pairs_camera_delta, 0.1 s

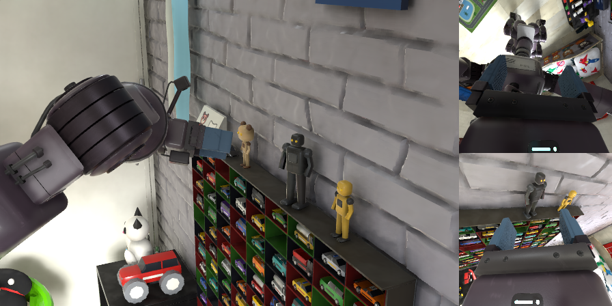R -12 -14 974, 98 17 7, 10 -14 -99, 79. L -511 -126 902, 2 95 32, 92 11 -37, 94. Camera 732, -1 -95 -32

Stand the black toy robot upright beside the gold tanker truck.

R: position x=-2 y=-1 z=+1 rotation rx=+0.0 ry=+0.1 rz=+0.1 | L: position x=+0 y=+0 z=+0
